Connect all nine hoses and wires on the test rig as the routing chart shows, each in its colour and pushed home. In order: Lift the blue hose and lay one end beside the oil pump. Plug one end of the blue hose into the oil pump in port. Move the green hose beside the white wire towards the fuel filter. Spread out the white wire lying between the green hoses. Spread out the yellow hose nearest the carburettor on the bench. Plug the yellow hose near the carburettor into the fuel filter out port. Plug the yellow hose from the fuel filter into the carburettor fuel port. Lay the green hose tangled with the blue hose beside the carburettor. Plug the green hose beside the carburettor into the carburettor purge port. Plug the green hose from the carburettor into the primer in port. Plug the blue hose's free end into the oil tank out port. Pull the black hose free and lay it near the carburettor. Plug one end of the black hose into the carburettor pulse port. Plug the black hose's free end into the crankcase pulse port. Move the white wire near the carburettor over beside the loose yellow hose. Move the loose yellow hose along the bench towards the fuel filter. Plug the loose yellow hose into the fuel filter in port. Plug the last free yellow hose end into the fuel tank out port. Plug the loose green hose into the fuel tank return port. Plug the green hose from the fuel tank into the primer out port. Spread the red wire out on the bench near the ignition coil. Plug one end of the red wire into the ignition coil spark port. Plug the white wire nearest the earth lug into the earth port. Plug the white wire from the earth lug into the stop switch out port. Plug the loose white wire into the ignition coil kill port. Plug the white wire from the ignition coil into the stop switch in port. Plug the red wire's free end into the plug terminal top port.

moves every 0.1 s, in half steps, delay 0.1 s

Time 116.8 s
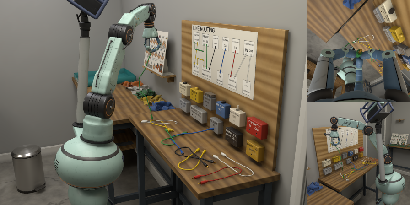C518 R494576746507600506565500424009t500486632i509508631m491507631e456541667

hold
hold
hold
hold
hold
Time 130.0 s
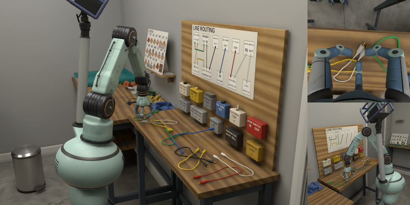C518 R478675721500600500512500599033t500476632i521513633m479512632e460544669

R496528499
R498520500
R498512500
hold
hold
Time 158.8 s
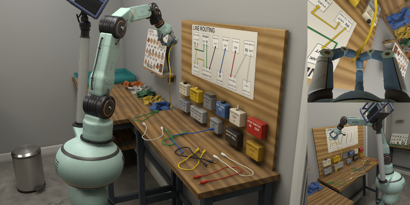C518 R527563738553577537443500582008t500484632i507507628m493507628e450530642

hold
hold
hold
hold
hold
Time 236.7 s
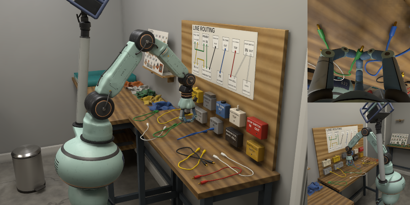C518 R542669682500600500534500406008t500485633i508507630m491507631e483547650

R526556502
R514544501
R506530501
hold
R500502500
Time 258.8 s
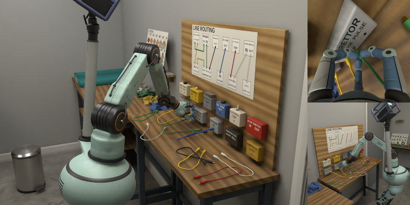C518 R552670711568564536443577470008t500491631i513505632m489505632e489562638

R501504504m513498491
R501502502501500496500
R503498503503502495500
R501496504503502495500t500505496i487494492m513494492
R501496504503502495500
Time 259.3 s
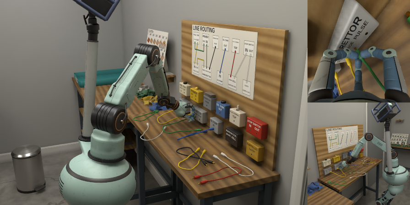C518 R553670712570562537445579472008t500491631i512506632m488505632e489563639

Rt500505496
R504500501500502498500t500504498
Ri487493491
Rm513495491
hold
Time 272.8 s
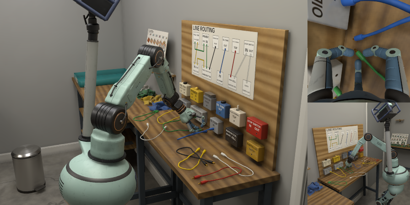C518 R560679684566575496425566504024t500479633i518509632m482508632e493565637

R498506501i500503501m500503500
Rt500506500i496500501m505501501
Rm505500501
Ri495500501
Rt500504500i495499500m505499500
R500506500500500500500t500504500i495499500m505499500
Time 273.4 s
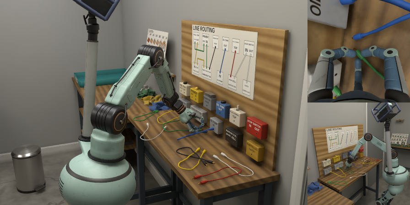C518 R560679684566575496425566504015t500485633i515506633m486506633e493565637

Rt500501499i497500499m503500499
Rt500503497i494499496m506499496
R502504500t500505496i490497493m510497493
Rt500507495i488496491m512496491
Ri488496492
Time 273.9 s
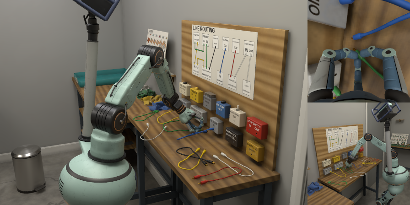C518 R559679684565576496425566504009t500490630i513504632m488504632e493565637

Rt500502499
Ri487497492
Rt500500501m513497492
hold
hold
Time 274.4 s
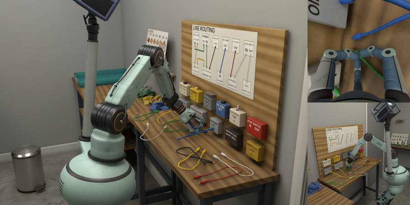C518 R560680684565576496425566504006t500493628i513503632m488503632e493565637

R500502500499500494500
R500500500499500485500i487498491m513498491
R498498500499500479500
R500498500499500477500t500500501
R500496500500500475500
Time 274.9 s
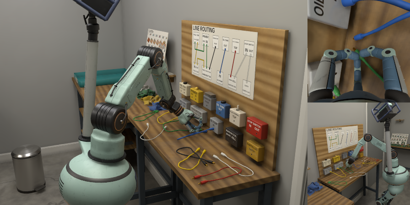C518 R560679684573568496432574504006t500493628i513503632m488503632e492566639

R498494500499500477500
R498490501499500485500i486498491
R500486500m514498491
R500480500500500502500
R500476500501500506500
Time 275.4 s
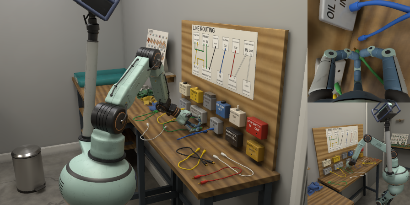C518 R560676684581558496442581503006t500492629i513503632m488503632e491568642

R502476500500500508500
R502478500500500510500m514499491
R502486499
R500492498
hold
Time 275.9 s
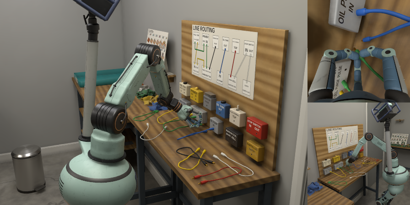C518 R560671684577563496437578503006t500492629i513503632m488503632e490563638

hold
R500500500
hold
R500498500t500499501i486499490
R494488501500498500500
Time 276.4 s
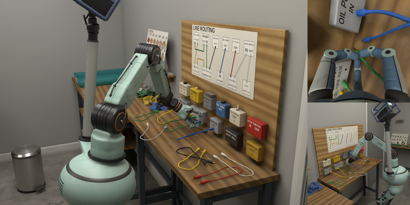C518 R560671684577563496437578503006t500492629i513503632m488503632e490562638

R485476501500496500500
R476460505500492500500
R467448509500488500500
R459442517500484500500
R453440526500482500500
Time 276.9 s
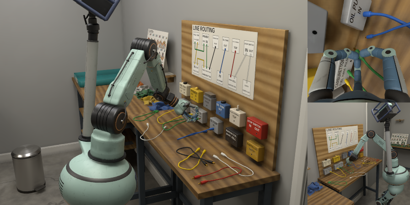C518 R554661685578563502437578499007t500492630i513504632m488503632e486556634

R452444536500480500500
R452452544500478500500
R455454553500476500500
R460458556500476500500
R479464561500476500500t500502498i488497492m512497492
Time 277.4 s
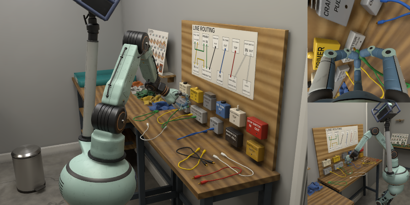C518 R541647697576563517439578486007t500492630i513504632m488503632e477547627

R506474563500478500500
R533488551502486500500
R548496538502492499500
R542500524
R528500513500498500500
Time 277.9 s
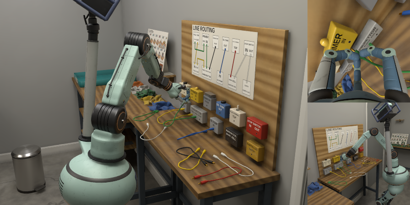C518 R546642711573562528442578478006t500494627i513503632m488502632e478548629

R513500505
hold
hold
hold
hold
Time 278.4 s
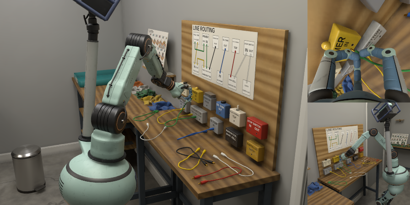C518 R549642712573562528442578477005t500494627i513503632m488502632e480550630

hold
hold
R502502500499504504500
R502502500498510508500
R502502500498514510500
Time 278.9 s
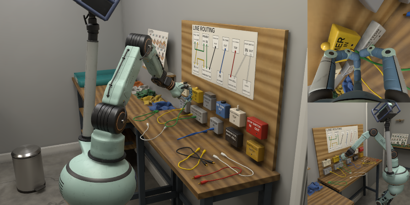C518 R549643712572564526440577478005t500494627i513503632m488502632e480550630

R500504500498514510500
R502504500496514509500
R501502502496512509500
R500502502499508506500
hold
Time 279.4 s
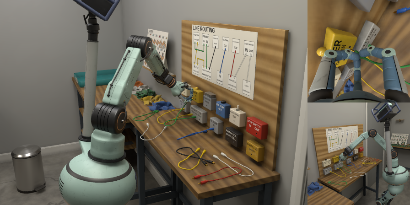C518 R549644712569571516431571484005t500494627i513503632m488502632e481553633

hold
hold
hold
hold
hold
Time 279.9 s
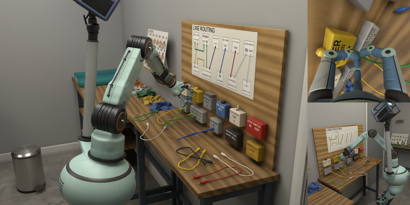C518 R549644712569571515431571485005t500494627i513502632m488502632e481553633

R504500499500494500500
R508502500500490500500
R511502498500490500500
R511502498500490500500
R508502502
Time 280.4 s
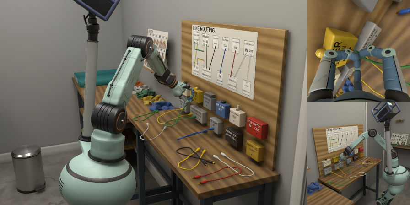C518 R551644712568571520432571480005t500494627i513502632m488502632e481552632

R505504503
R503504505
R503504505
R503504505
R503502505500498498500
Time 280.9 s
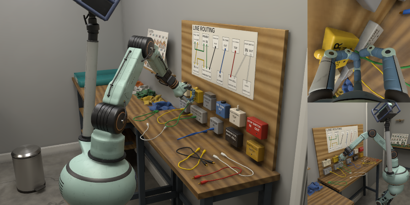C518 R552645713568571521432571479005t500494627i513502632m488502632e482553632

R501494502501498494500
R502488500504500491500
R502486499505500487500
R500486498503500486500
R500490500502500492500
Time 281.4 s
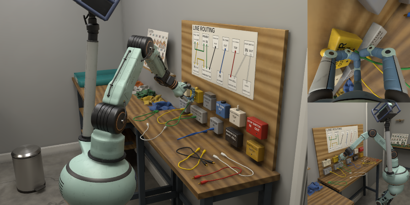C518 R553643713573565523439576480005t500494627i513502632m488502632e482553632

hold
hold
hold
hold
R491502496
R481502491
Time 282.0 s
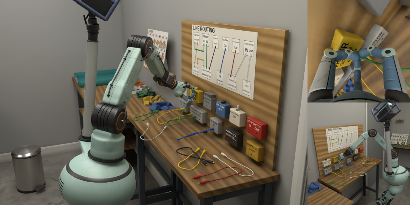C518 R553642713574563524440578481005t500494627i513502632m488502632e481552632

R478500491
R478498491
hold
R496500499
hold
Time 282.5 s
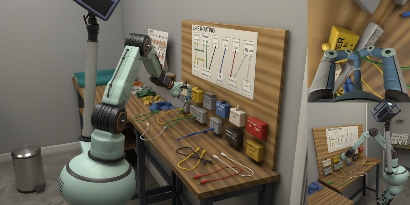C518 R548642711574563524440578481005t500494627i513502632m488502632e479550631

hold
hold
R501508486499504504500
R506516473498506508500
R509522461498510510500
R511526453497512512500
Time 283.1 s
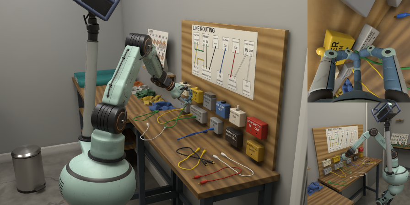C518 R549644708573565522438576482005t500494627i513502632m488502632e480550630

R512530447497512514500
R510532449497512514500
R509534455497512512500
R506538466498510508500
R505540479499506506500
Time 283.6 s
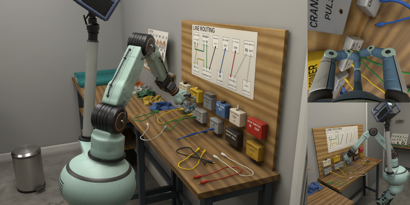C518 R551653694567574512427568488005t500494627i513502632m488502632e483549627

R503538486499504504500
R502534492
R500532498
R500532500
R500530502
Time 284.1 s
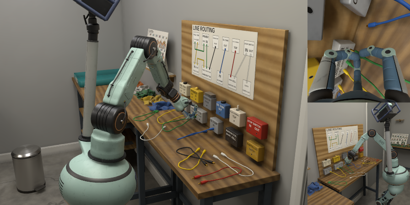C518 R552663691565575509426566490005t500494627i513502632m488502632e486553630

R500532500
R500530500
R500530500
R500528502
R500530502
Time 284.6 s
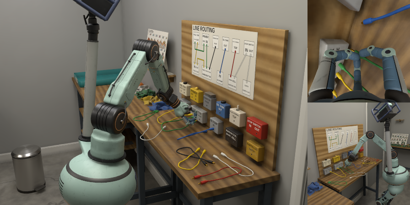C518 R552671692565575509426566490005t500494627i513502632m488502632e488557634

R500530500
R502528500
R500524500
R500498500
hold
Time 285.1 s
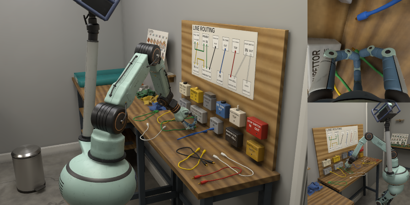C518 R552678692565575509425566490005t500494628i513502631m488502632e490562637

hold
hold
hold
R500500500
hold
R500502500
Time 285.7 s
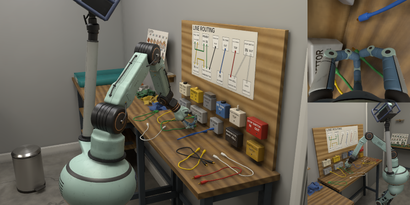C518 R552677692565575510426566490005t500494628i513502631m488502632e489561637

R500508500
R502514500
R502510499
R500504498
R498500500498500501500
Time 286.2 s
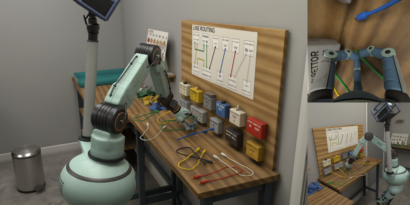C518 R552679692565575509425566490005t500494628i513502631m488502631e490563638

hold
hold
hold
Ri489497493m511497493
Rt500498501i491498494m508499494
Rt500493503i498502498m501503498
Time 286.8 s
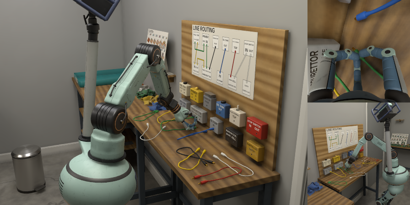C518 R552679692565576509425565489005t500494628i513502631m488502631e490563638

Rt500488505i505506501m495506501
Rt500488504i506507502m493507502
Ri506508502m494508502
Ri503504501m497505501
hold
